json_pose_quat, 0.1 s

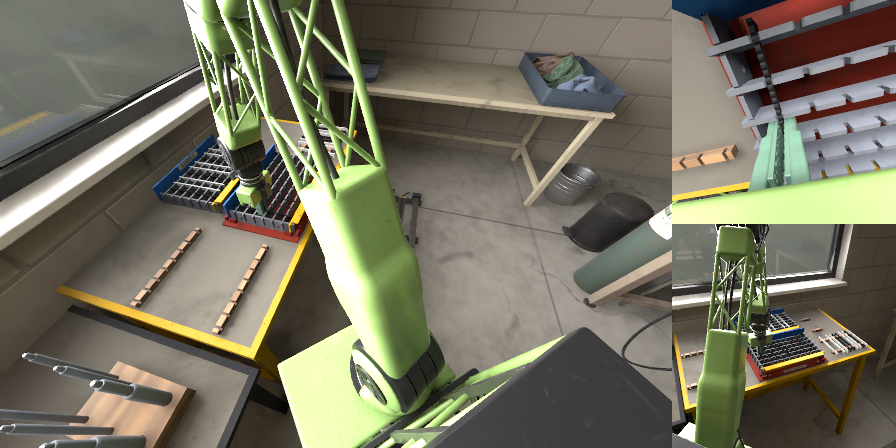R 606 120 39, 0 0 -100, 73 -69 0, 5. Base. Camera 9 159 627, 58 -30 -76, -46 -89 0
{"arm": {"position": [0.606, 0.120, 0.039], "rotation": [0.001, 0.918, 0.396, 0.001], "gripper": 0.005}, "base": [0.000, 0.000, 0.000]}

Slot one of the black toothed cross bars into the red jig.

{"arm": {"rotation": [0.000, 0.918, 0.396, 0.001], "gripper": 0.015}}
